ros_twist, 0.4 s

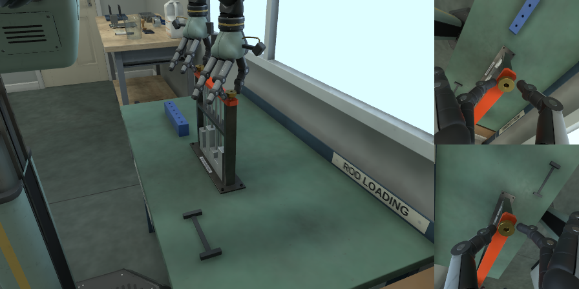R 449 -55 296, 0 0 -100, -88 -48 0, 35, tips 0 -27 145, 23 103 129, 0 26 146, -23 102 129. L 448 195 296, 0 0 -100, 85 53 0, 35, tips 0 27 145, 23 -102 130, 0 -26 147, -23 -101 130. Base. Camera 158 -751 570, 30 82 -49, 94 -35 -1

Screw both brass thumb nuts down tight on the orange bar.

right_twist: {linear: {x: 0.001, y: 0.000, z: -0.002}, angular: {x: 0.00, y: 0.00, z: 2.18}}
right_gripper: {position: 0.035}
right_thumb: {thumb_x: 0.000, thumb_y: 0.000, thumb_z: 0.000}
right_index: {index_x: 0.000, index_y: -0.003, index_z: 0.002}
right_middle: {middle_x: 0.000, middle_y: 0.000, middle_z: 0.000}
right_ring: {ring_x: 0.000, ring_y: 0.000, ring_z: 0.000}
left_twist: {linear: {x: 0.001, y: -0.003, z: 0.000}, angular: {x: 0.00, y: 0.00, z: 2.20}}
left_gripper: {position: 0.036}
left_thumb: {thumb_x: 0.000, thumb_y: 0.000, thumb_z: 0.000}
left_index: {index_x: 0.000, index_y: -0.002, index_z: -0.003}
left_middle: {middle_x: 0.000, middle_y: 0.000, middle_z: 0.000}
left_ring: {ring_x: 0.000, ring_y: -0.002, ring_z: -0.003}
cmd_vel: {linear: {x: 0.000, y: 0.000}, angular: {z: 0.000}}
